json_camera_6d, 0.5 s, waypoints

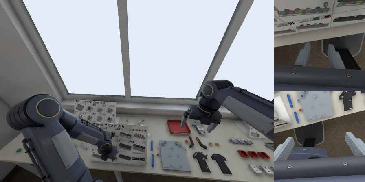R 293 181 455, 0 84 55, 97 13 -20, 110. L -178 447 609, -1 83 55, 94 19 -27, 36. Base. Camera 830, 0 -83 -55
{"right": {"position": [0.293, 0.181, 0.455], "rotation": [0.236, -0.534, 0.812, 0.972, 0.128, -0.197], "gripper": 0.110}, "left": {"position": [-0.178, 0.447, 0.609], "rotation": [0.328, -0.520, 0.789, 0.945, 0.187, -0.269], "gripper": 0.036}, "base": [0.000, 0.000, 0.000]}

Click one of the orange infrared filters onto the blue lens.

{"right": {"position": [0.293, 0.181, 0.455], "rotation": [0.236, -0.534, 0.812, 0.972, 0.129, -0.197], "gripper": 0.110}, "left": {"position": [-0.093, 0.406, 0.593], "rotation": [0.325, -0.521, 0.790, 0.946, 0.179, -0.271], "gripper": 0.036}, "base": [0.000, 0.000, 0.000]}
